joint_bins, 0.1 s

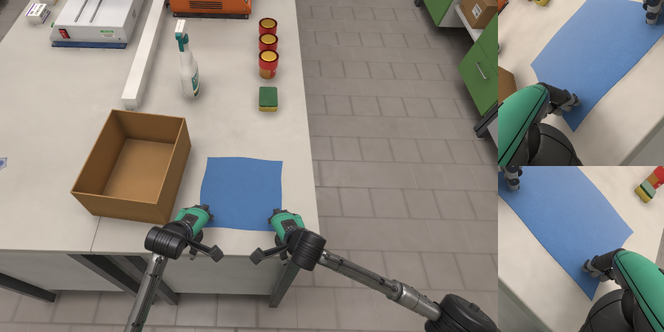R joints 42 18 -65 107 16 -85 54, 429 51 18, -4 0 -100, 97 24 -4, 96, tips 15 -12 123, 21 106 124, 4 106 125, -13 107 122, -28 104 102. L joints 0 33 -2 120 35 -76 2, 437 257 17, -3 1 -100, -96 28 4, 96, tips 15 12 123, 21 -106 124, 4 -106 125, -13 -107 122, -28 -104 102. Torso joints 325. Camera 142 138 832, 54 -1 -84, 2 -100 2

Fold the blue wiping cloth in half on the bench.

126 130 127 131 124 130 130 255 128 128 128 128 128 128 128 128 128 128 128 128 128 128 128 123 128 130 130 127 132 127 255 128 128 128 128 128 128 128 128 128 128 128 128 128 128 128 128
